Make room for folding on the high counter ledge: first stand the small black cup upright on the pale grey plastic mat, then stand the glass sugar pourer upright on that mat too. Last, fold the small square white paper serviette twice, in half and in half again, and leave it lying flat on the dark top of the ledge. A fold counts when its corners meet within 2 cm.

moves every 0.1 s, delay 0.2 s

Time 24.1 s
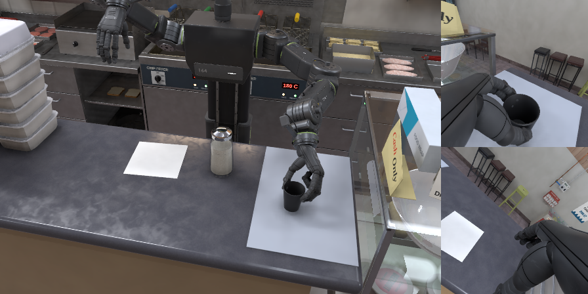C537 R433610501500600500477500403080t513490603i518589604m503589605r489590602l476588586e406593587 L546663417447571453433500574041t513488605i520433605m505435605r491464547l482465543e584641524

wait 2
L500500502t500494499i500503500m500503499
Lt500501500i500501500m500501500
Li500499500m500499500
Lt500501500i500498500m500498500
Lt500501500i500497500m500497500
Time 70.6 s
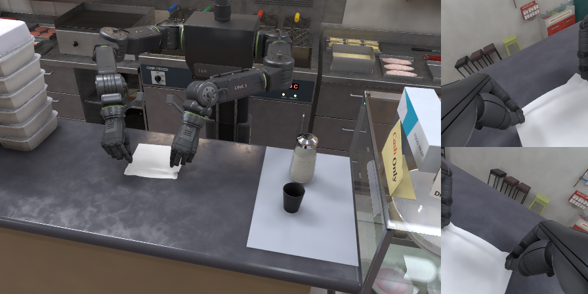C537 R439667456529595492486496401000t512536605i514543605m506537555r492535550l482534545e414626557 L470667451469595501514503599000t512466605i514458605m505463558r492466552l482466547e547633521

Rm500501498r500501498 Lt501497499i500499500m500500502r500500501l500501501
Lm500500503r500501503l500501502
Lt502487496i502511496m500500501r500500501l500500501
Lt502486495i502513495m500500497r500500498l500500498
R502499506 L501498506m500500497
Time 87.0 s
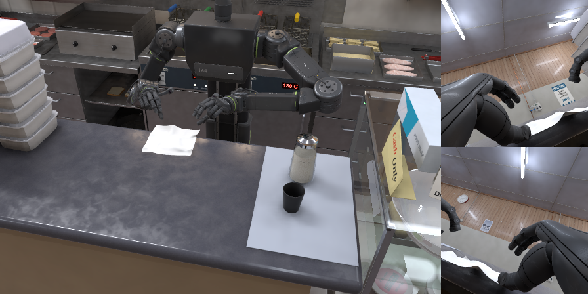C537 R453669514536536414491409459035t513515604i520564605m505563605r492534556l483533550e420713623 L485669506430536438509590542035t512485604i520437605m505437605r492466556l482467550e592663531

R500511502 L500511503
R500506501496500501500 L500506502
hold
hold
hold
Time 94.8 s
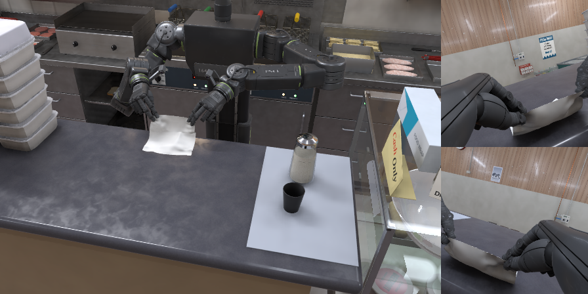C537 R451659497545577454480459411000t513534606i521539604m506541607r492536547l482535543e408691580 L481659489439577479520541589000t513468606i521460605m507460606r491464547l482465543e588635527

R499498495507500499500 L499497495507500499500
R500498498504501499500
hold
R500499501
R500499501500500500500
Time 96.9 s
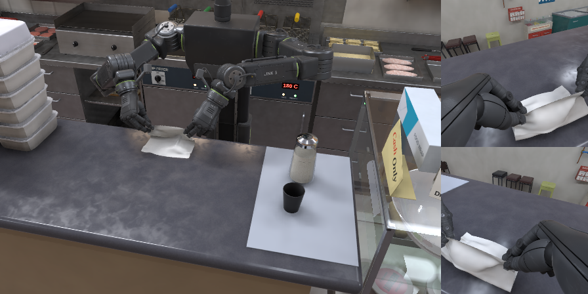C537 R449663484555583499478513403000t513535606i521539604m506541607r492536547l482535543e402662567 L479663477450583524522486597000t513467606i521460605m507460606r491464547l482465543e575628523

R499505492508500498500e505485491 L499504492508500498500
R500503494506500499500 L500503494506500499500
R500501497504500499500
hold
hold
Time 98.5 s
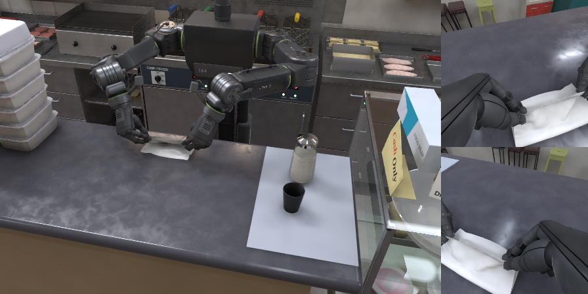C537 R448667478559579516479534408000t513535606i521539605m506541607r492536547l482535543e406651561 L478667470454579541521465591000t513467606i521460605m507460606r491464547l482465543e563632520

R499506497504500499500 L499505496504500499500
R500505498e506493494 L499504498
R501503499502500500500 L500503499502500500500
L500502500
L501501501
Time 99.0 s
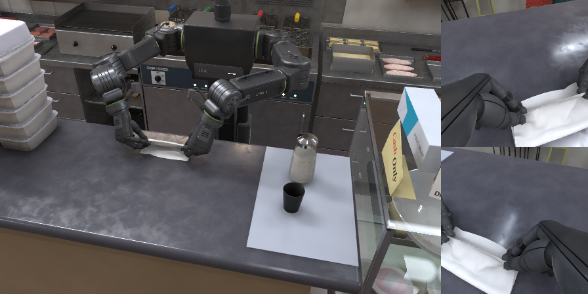C537 R447670476561577521480540411000t513535606i521539605m506541607r492536547l482535543e408649559 L477670468455577545521460589000t513467606i521460605m507460606r491464547l482465543e559634520

R500500502
R500500502
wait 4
R502499502
hold
hold
R501499502
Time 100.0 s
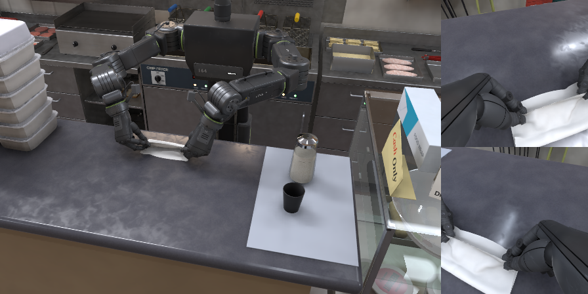C537 R447670476561577521479541411000t513535606i521539605m506541607r492536547l482535543e408648559 L477670468455577546520459589000t513467606i521460605m507460606r491464547l482465543e558634520

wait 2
Lt500501500
hold
Lt500501500
Lt500501499
Lt500501500
Lt500501499
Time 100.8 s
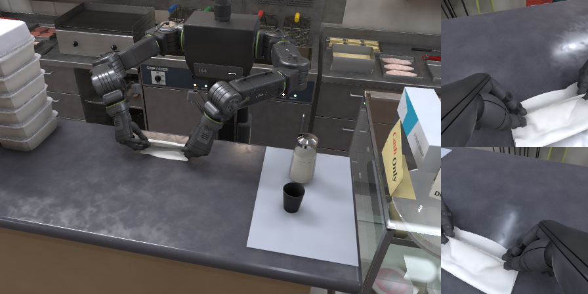C537 R448670476561577521479541411000t513535606i521539605m506541607r492536547l482535543e408648559 L477670468455577546520459589000t512472606i519464604m506463605r491464547l482465543e558634520

Lt500501499
Lt500501499
Lt500503500
Lt500505500
Lt499505500
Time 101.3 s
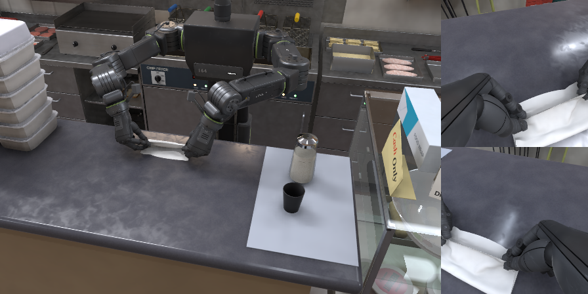C537 R448670476560577521479541411000t513535606i521539605m506541607r492536547l482535543e408648559 L477670468455576546520459589000t511476605i518466602m505466603r491464547l482465543e558634520

Lt499505500
Lt499505500
Lt499505500
Rt500499500 Lt499505499
Lt499505499
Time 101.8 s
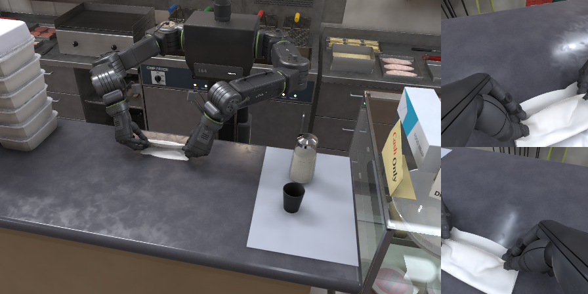C537 R448670476560577521479541411000t513535606i521539605m506541607r492536547l482535543e408648559 L477670468455576546520459589005t510484605i518467602m505466603r491464547l482465543e558634520

Rt500499500
Rt500499500
Rt500499500
Rt500499500
Rt500499500
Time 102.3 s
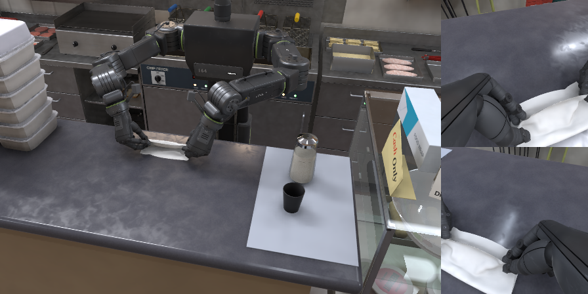C537 R448670476561577521479541411000t512529606i519536603m505538606r492536547l482535543e408648559 L477670468455576546520459589010t509489605i518467602m505466603r491464547l482465543e558634520

Rt500499500 Lt500499500
Rt500499500
Rt500499500
Rt500499500
Rt500499500
Rt500499499
Rt500499499m500499499
hold
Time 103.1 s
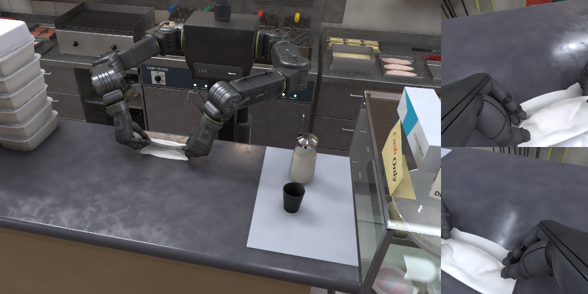C537 R448670476561577521479541411000t511524607i518533602m505534603r492536547l482535543e408648559 L477670468455576546520459589009t509488605i518467602m505466603r491464547l482465543e558634520

R500499500t500499499
R499499498t500498500e504494497 L501499500
R499498495t499497500 L500499497
R497498493t499496500 L499498494
R497498491e510490493 L499498491
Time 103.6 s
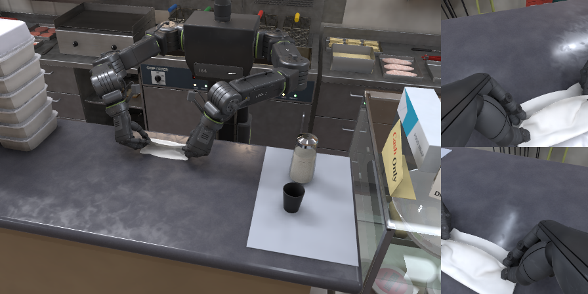C537 R447670475560577521479541411000t511521606i518533602m505533603r492536547l482535543e408647558 L477670467455576546520459589009t509488605i518467602m505466603r491464547l482465543e558634520

R496498491t500497500 L499497490
R497497493t499496500 L499497492
hold
Rt499496499
R501499501t500496499
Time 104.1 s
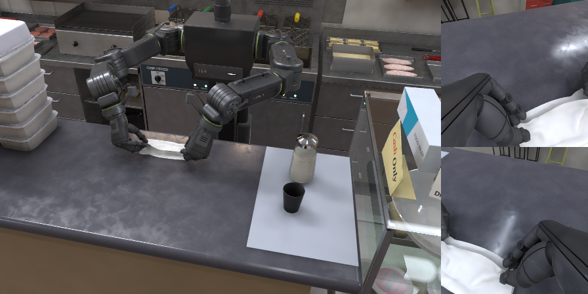C537 R446669471561577521479541411005t509516606i518533602m505533603r492536547l482535543e411644556 L476669463455576546521459589009t509488605i518467602m505466603r491464547l482465543e553635520

Rt500496499
hold
R501499501 L502499501
R499496500 L503497498
R496492499e506489497 L505493496
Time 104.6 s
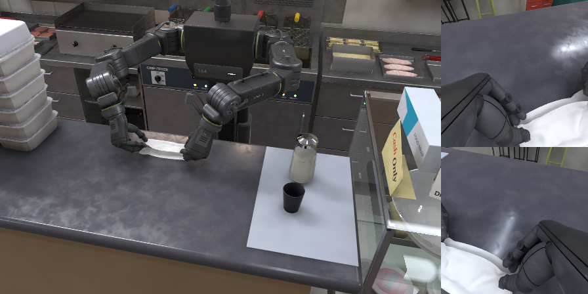C537 R446669471561577521479541411009t509511605i518533602m505533603r492536547l482535543e412644556 L476669463455577546520459589009t509488605i518467602m505466603r491464547l482465543e553635520

R494486499498500501500 L507487495498500499500
R493481501496500502500e498480502 L509483497495500499500
R493478505493499505500 L509480500492501498500
R494478508490498507500e486479511 L509480503488502498500e516485502
R495479510488498508500 L508480505486502498500
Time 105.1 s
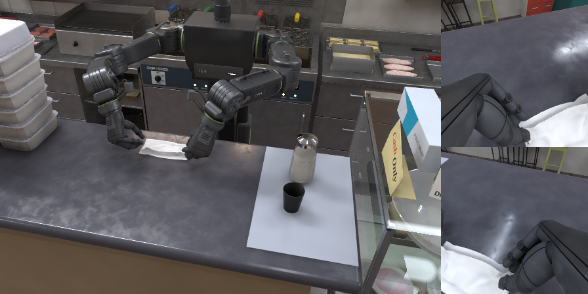C537 R443663471558580517478536409009t509511605i518533602m505533603r492536547l482535543e410639557 L479664461456580542520464591009t509488605i518467602m505466603r491464547l482465543e553632520

R497482511488498508500e483484515 L507482506485502497500
R498485510489499508500 L506485507486501497500
R498488508490499507500 L504488506488501498500
R499490506492499506500 L503491505490501499500
R500493504494499504500 L502493504493501499500
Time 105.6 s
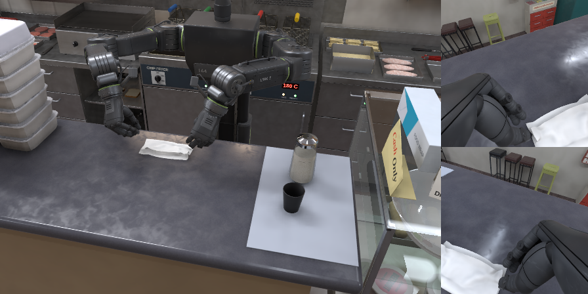C537 R441657473548588505477518404009t509511605i518533602m505533603r492536547l482535543e403632564 L481658462459588526521481596009t509488605i518467602m505466603r491464547l482465543e562626522

hold
hold
R500499502 L501498502
hold
L501499502
R501499502
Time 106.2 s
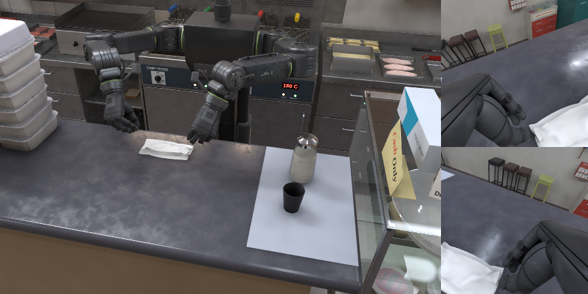C537 R441656474546589502477514404009t509511605i518533602m505533603r492536547l482535543e401632565 L481657462460589522522486597009t509488605i518467602m505466603r491464547l482465543e564625522

Lt500501500i501497501m500501500
Lt501505501i504484505m499504494
Lt502513501i502464507m499506481r500500501l500501501
Lt503516500i497453503m500501468r500501503l501501503
Lt503516498i495463499m501495470r500503506l501502505
Lt502511498i494478496m501491481r500502506l500501503
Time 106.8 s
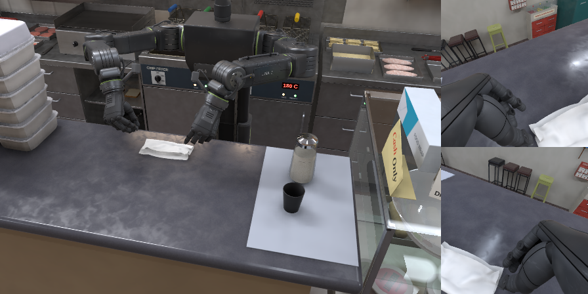C537 R441656474546589502477514404009t509511605i518533602m505533603r492536547l482535543e401632565 L481657462460589522522486596033t511500606i520435609m504473582r492464548l482466544e564625522

Li496489496m501494492
Li497494498m501497497r500499503l500500501
Lr500500502
Ri502504502 Lr500500501l500500501
Rt500495501i504515505m499497494 Ll500500501
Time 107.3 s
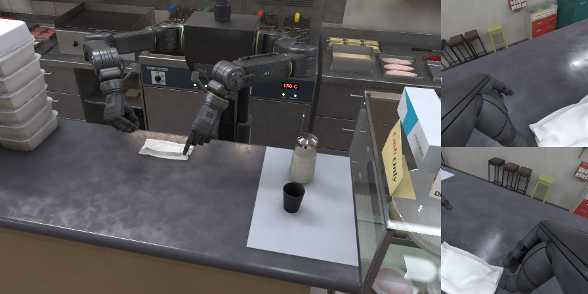C537 R441656474546589502477514404009t509511605i518533602m505533603r492536547l482535543e401632565 L481657462460589522522486596060t513510603i513412604m505464562r492466555l482467548e564625522

Rt502489501i503534507m499494482r500499502l500499501 Ll500500501
Rt503485500i495548502m500499469r500499503l501498502 Ll501500502
Rt503485498i492541497m501505470r500499505l501498505
Rt502489497i493524495m501508482r500499503l500499503
Rt501493498i496510497m501505493
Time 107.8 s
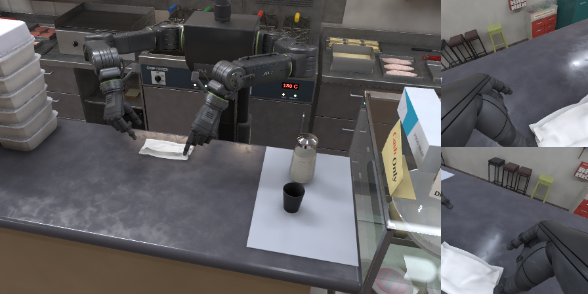C537 R441656474546589502477514404050t512494605i515582606m504532568r492535551l482533546e401632565 L481657462460589522522486596060t513511603i513411604m505464562r492466555l482467550e564625522

Rm501502498r500500502l500500501
Rm501502498
Rt500505501i500499500r500499503l501500503 Lt500494501i500502500
R502501503501500501500t500513502i500493502 L500500503501500499500t500488501i500507501
R503502504502500501500t500516501i500489501l500500502 L500502506502500499500t500484501i500511501
